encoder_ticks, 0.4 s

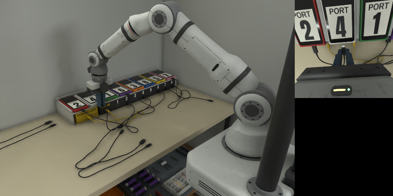R joints -18 49 78 -1 52 17, 682 201 79, 4 0 -100, 3 -100 0, 11. Torso joints 544. Base. Camera -250 708 600, 69 -58 -43, -65 -76 0
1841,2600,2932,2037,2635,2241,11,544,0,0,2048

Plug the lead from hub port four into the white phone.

1841,2602,2929,2038,2635,2243,0,544,0,0,2048
